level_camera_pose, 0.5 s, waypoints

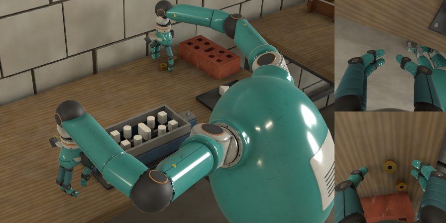R 5 1169 2017, 0 100 0, -53 0 85, 98, tips 0 -59 146, 12 56 147, -12 56 147. L -219 1029 1106, 1 100 0, 62 0 78, 24, tips 0 21 146, 12 -20 146, -12 -20 147. Base. Camera 2059, 1 58 82, 100 -2 0
R501792754500600500447500585098t500500500i500500500m500500500 L445757526501600500562500578024t500500500i500500500m500500500 B500500500

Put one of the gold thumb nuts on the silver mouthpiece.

R502796754500600500448500585064t500514500i500477500m500477500 Lt500500499i500499499m500499499
